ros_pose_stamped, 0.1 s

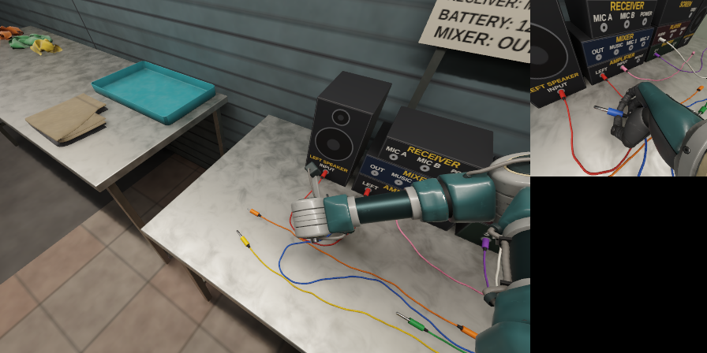R 495 -210 94, 53 1 -85, 1 -100 -1, 1, tips 17 34 106, 19 57 108, 7 45 62, -10 42 56, -22 42 51. Base. Camera 133 -7 652, 67 -3 -74, -5 -100 0
pose: {position: {x: 0.4952, y: -0.2095, z: 0.0940}, orientation: {x: -0.962, y: -0.005, z: -0.274, w: 0.005}}
gripper: {position: 0.0015}
thumb: {thumb_x: 0.0170, thumb_y: 0.0343, thumb_z: 0.1061}
index: {index_x: 0.0189, index_y: 0.0567, index_z: 0.1078}
middle: {middle_x: 0.0067, middle_y: 0.0448, middle_z: 0.0625}
ring: {ring_x: -0.0104, ring_y: 0.0425, ring_z: 0.0559}
little: {little_x: -0.0220, little_y: 0.0418, little_z: 0.0510}
base: {forward: 0.0000, left: 0.0000, turn_left: 0.000}

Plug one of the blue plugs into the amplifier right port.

pose: {position: {x: 0.4708, y: -0.2718, z: 0.0871}, orientation: {x: -0.962, y: 0.053, z: -0.269, w: -0.013}}
gripper: {position: 0.0000}
thumb: {thumb_x: 0.0192, thumb_y: 0.0418, thumb_z: 0.1021}
index: {index_x: 0.0200, index_y: 0.0492, index_z: 0.1038}
middle: {middle_x: 0.0067, middle_y: 0.0446, middle_z: 0.0631}
ring: {ring_x: -0.0104, ring_y: 0.0434, ring_z: 0.0550}
little: {little_x: -0.0214, little_y: 0.0410, little_z: 0.0513}
base: {forward: 0.0000, left: 0.0000, turn_left: -0.001}
